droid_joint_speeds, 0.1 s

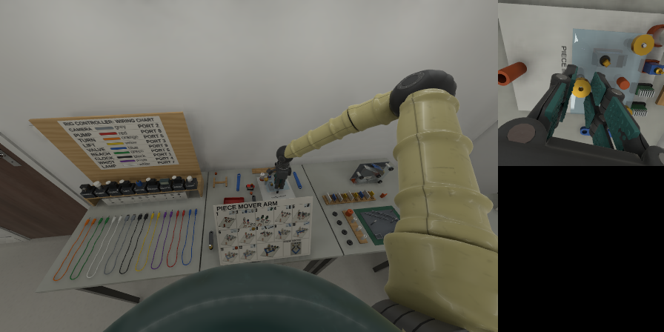R joints 111 30 30 101 -75 -40 -28, 726 -237 92, 0 0 -100, 99 -15 0, 21. Torso joints 784. Base. Head -5 45. Camera 132 -8 855, 70 -6 -71, -9 -100 0

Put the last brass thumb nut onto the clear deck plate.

[-0.02, -0.02, -0.01, -0.01, -0.01, 0.02, 0.01, 1.00, 0.000, 0.000, 0.000, 0.00, 0.00, 0.00]
